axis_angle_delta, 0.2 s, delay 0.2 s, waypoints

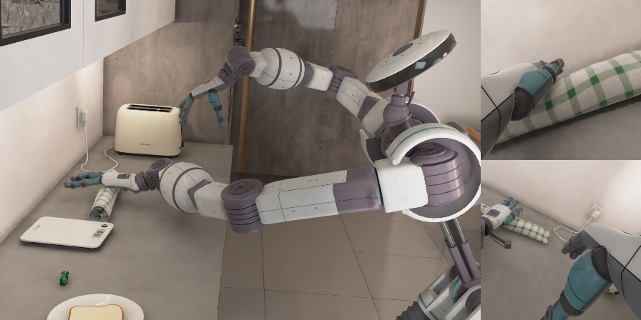R 702 -440 245, 0 -1 -100, 98 -21 0, 119, tips 22 -14 152, 30 130 154, 5 130 155. L 1004 -256 -19, 48 -17 -86, -88 -14 -46, 33, tips 72 -128 92, 37 -177 119, 6 -186 130. Camera 523 1632 726, 2 -96 -28, -100 -4 7

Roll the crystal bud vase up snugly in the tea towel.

right position: 0.1 0.0 -0.1; rotation: 0.46 0.30 -0.84 0.3; thumb: 0.0 0.0 0.0; index: 0.0 0.0 0.0; middle: 0.0 0.0 0.0
left position: 1.1 0.0 -0.3; rotation: 0.85 -0.52 -0.03 0.7; thumb: 0.1 -0.1 -0.1; index: 0.0 0.0 0.0; middle: 0.0 -0.4 -0.6
